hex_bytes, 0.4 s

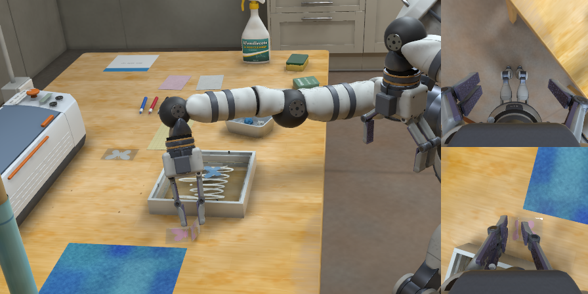R -118 726 1007, 9 89 -44, -99 6 -9, 26. L 289 556 929, 0 100 0, -57 0 82, 120. Camera 773, -4 48 87, 100 8 0

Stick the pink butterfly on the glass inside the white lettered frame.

81E8367CC7A87FC7D4C88800800800800800800000
